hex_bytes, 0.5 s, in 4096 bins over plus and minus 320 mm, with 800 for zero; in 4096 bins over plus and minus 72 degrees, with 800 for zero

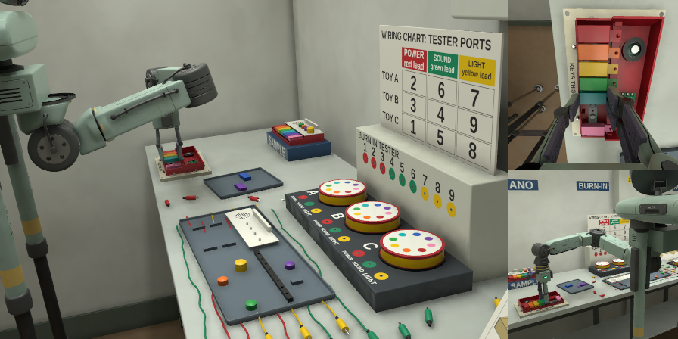R -314 467 1653, 0 100 0, 97 0 25, 44. Base. Camera 522, -3 31 95, 100 9 0

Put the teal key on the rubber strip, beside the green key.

8017FF8177FC802800818800800800
